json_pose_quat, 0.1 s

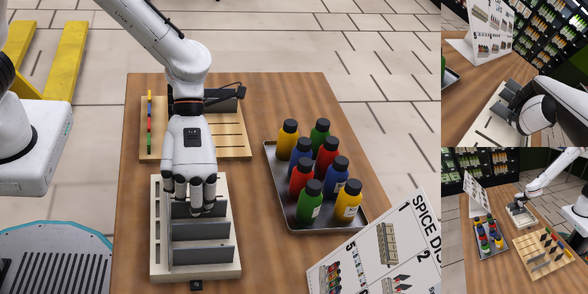R 539 -177 916, 0 -6 -100, 11 -99 6, 0, tips 22 55 176, 35 75 178, 9 75 178, -14 61 79, -31 60 72. Base. Camera 534 -839 1644, 5 76 -65, 100 -1 6
{"arm": {"position": [0.539, -0.177, 0.916], "rotation": [0.029, 0.998, 0.054, -0.002], "gripper": 0.000, "thumb": [0.022, 0.055, 0.176], "index": [0.035, 0.075, 0.178], "middle": [0.009, 0.075, 0.178], "ring": [-0.014, 0.061, 0.079], "little": [-0.031, 0.060, 0.072]}, "base": [0.000, 0.000, 0.000]}

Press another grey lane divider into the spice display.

{"arm": {"position": [0.540, -0.177, 0.917], "rotation": [0.029, 0.998, 0.054, -0.001], "thumb": [0.022, 0.054, 0.176], "index": [0.035, 0.077, 0.178], "middle": [0.009, 0.077, 0.178], "ring": [-0.015, 0.061, 0.079], "little": [-0.030, 0.059, 0.072]}}
